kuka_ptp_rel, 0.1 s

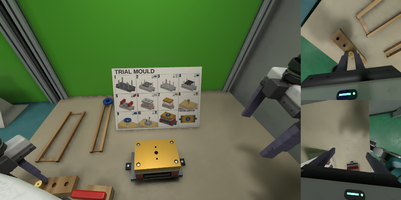R joints 111 38 -96 97 -73 95 -41, 461 -170 221, 0 0 -100, -99 -16 0, 128. L joints 84 135 -102 139 -88 77 88, 131 420 50, -2 -19 -98, 100 -7 0, 23. Torso joints 385. Base. Camera 149 32 514, 71 29 -64, 38 -93 0

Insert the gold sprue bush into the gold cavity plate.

R: PTP_REL {A1 -0.02, A2 -0.10, A3 -0.01, A4 -0.11, A5 0.00, A6 0.01, A7 -0.01}
L: PTP_REL {A1 0.02, A2 -0.86, A3 2.94, A4 -0.06, A5 2.55, A6 1.94, A7 -1.09}
L: GRIP(0.0)
